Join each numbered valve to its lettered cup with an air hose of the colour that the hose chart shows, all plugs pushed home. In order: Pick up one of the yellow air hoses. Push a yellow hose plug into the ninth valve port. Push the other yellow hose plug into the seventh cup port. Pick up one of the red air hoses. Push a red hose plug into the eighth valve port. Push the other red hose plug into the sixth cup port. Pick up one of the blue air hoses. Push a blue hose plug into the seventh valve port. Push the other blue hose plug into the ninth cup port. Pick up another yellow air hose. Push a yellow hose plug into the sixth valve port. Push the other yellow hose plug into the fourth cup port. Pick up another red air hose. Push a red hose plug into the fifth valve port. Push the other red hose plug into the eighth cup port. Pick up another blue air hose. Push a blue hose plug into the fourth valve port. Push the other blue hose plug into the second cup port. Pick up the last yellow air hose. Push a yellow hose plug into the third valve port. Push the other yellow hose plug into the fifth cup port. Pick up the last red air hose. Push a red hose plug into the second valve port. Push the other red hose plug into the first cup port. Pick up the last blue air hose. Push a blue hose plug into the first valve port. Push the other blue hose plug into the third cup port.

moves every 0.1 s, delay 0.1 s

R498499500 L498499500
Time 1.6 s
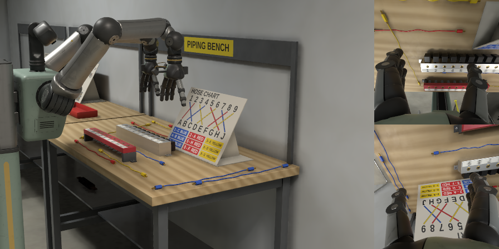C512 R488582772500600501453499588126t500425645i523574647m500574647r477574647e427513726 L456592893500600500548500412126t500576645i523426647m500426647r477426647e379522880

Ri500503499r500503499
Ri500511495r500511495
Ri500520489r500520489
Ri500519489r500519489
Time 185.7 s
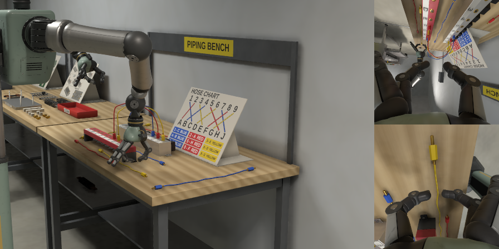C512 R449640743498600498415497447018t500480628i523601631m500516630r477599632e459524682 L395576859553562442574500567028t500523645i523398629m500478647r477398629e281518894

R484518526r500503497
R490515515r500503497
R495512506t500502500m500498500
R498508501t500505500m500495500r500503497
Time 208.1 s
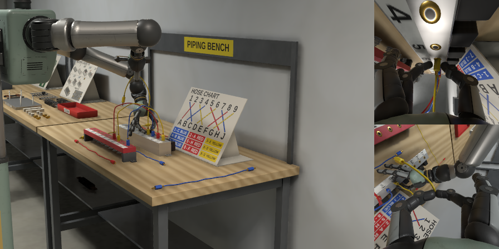C512 R442565836486564576489423563000t500489629i523577645m500504631r477586642e464514707 L455630840525578442591503542018t500519644i523420644m500483646r477420644e367540879

Li500484490r500487491
Li500487491m500498500r500489492
Lr500491493
Li500495496
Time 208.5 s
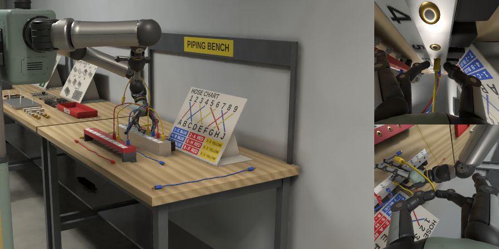C512 R442565836486564576489423563000t500489629i523577645m500504631r477586642e464514707 L455630840525578442591503542027t500523644i523401632m500479646r477401633e367540879

Lr500498498
L498497501r500497497
L497494503
L494488507500499500500
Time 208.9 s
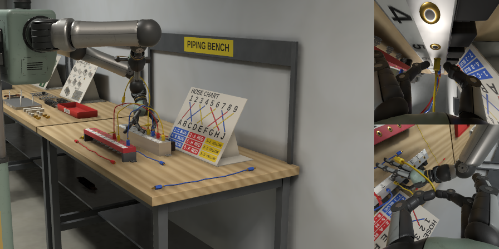C512 R442565836486564576489423563000t500489629i523577645m500504631r477586642e464514707 L454630840525578442591503542028t500523644i523399630m500478646r477400632e367540879

L489482512500498501500
L481477514500495501500
L473474515501492502500
L465475515501489503500
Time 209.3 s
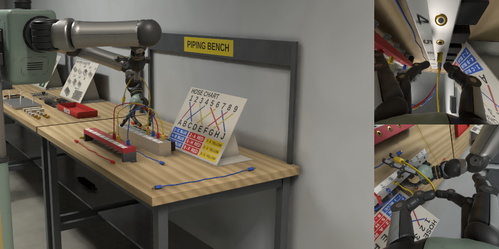C512 R442565836486564576489423563000t500489629i523577645m500504631r477586642e464514707 L449622846527578444588504547028t500523644i523399630m500478646r477400632e360537885

L460475513500486503500
L458475509500485504500
L460473504500485504500
L465470496501484504500
